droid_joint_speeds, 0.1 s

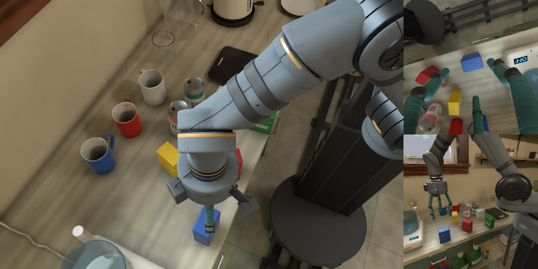R joints 32 19 28 107 -14 53 -1, 415 -359 218, -1 1 -100, 90 44 0, 90. Torso joints 880. Camera 625 -263 885, -46 -23 -85, -42 91 -2

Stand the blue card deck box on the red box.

[-0.14, 0.15, 0.27, -0.06, 0.08, -0.25, 0.79, 0.30, 0.000]
